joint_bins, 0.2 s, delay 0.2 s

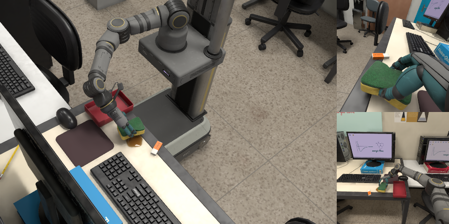R joints 22 96 90 67 -50 67 -31, 484 267 44, -48 17 -86, 26 96 5, 44, tips 12 10 104, 18 66 106, 4 66 106. Torso joints 481. Camera 1035 928 1218, -48 -42 -77, -76 64 12

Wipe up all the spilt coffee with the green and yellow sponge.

128 130 127 127 127 127 127 90 128 128 128 128 128 128 128 128 128 128
